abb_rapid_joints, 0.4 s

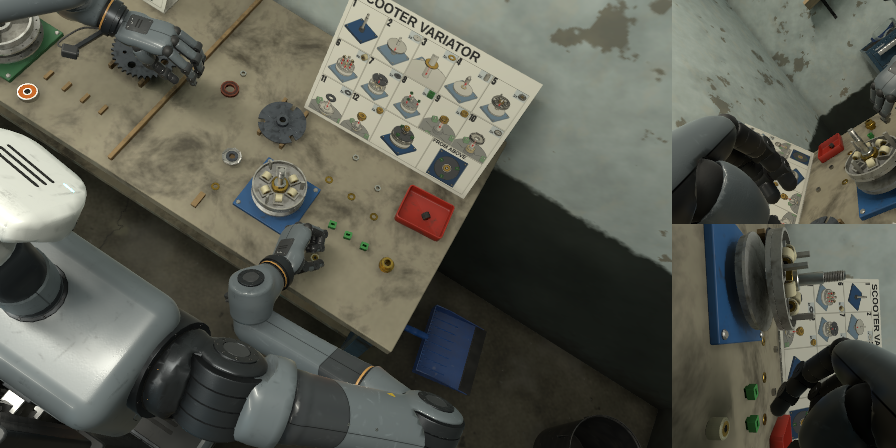R joints 36 73 -95 138 -31 -84 63, 421 -199 64, 48 -54 -69, 84 52 18, 17, tips 17 23 123, 26 69 125, 6 44 75, -13 40 66. L joints 24 82 -26 111 145 -45 -70, 519 190 186, 16 -51 -84, -25 81 -54, 31, tips 17 -23 123, 26 -70 124, 6 -71 125, -15 -71 121. Torso joints 662. Base. Camera 23 -277 1106, 41 7 -91, 52 -84 17
T_ROB_R: MoveAbsJ [35.7,72.6,-94.6,138.0,-31.1,-84.2,63.2], vmax, fine, tool0;
T_ROB_R: g_MoveTo 16.8;
T_ROB_R: Set_thumb [16.8,23.2,123.1];
T_ROB_R: Set_index [25.5,69.1,124.8];
T_ROB_R: Set_middle [5.6,43.9,74.7];
T_ROB_R: Set_ring [-13.1,40.5,66.4];
T_ROB_L: MoveAbsJ [23.5,82.5,-25.7,110.9,145.3,-45.4,-70.1], vmax, fine, tool0;
T_ROB_L: g_MoveTo 31.2;
T_ROB_L: Set_thumb [16.8,-22.8,123.5];
T_ROB_L: Set_index [25.7,-70.4,124.4];
T_ROB_L: Set_middle [5.6,-70.6,124.8];
T_ROB_L: Set_ring [-14.7,-71.1,121.1];
Set_torso [662.2];
Set_base [0.0,0.0,0.0];

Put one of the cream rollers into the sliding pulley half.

T_ROB_R: MoveAbsJ [35.8,68.0,-97.9,132.6,-34.8,-86.8,63.9], vmax, fine, tool0;
T_ROB_R: Set_index [25.3,69.2,124.7];
T_ROB_R: Set_middle [5.6,43.9,74.8];
T_ROB_R: Set_ring [-13.2,40.4,66.5];
T_ROB_L: MoveAbsJ [23.4,82.6,-25.6,111.0,145.4,-45.4,-70.1], vmax, fine, tool0;
T_ROB_L: g_MoveTo 30.7;
T_ROB_L: Set_thumb [16.7,-22.8,123.5];
T_ROB_L: Set_index [25.8,-69.8,124.3];
T_ROB_L: Set_middle [5.6,-70.4,124.8];
T_ROB_L: Set_ring [-15.1,-71.0,121.1];
